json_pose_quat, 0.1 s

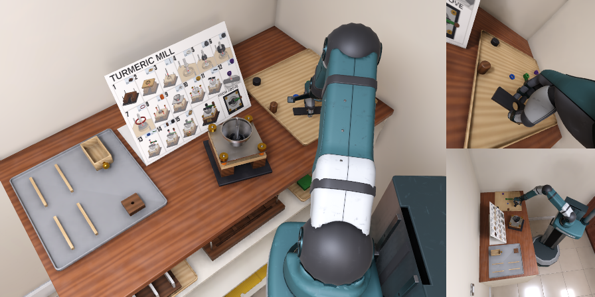R -25 -639 75, -7 1 -100, -5 -100 0, 24, tips 15 25 124, 24 63 125, 6 65 125. Base. Camera 223 281 1029, 2 -62 -78, -100 -2 -1
{"arm": {"position": [-0.025, -0.639, 0.075], "rotation": [0.002, -0.999, 0.027, 0.036], "gripper": 0.024, "thumb": [0.015, 0.025, 0.124], "index": [0.024, 0.063, 0.125], "middle": [0.006, 0.065, 0.125]}, "base": [0.000, 0.000, 0.000]}

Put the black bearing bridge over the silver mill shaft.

{"arm": {"position": [-0.010, -0.631, 0.113], "rotation": [0.002, -0.999, 0.018, 0.036], "gripper": 0.010, "thumb": [0.016, 0.033, 0.122], "index": [0.023, 0.058, 0.124], "middle": [0.006, 0.062, 0.123]}}
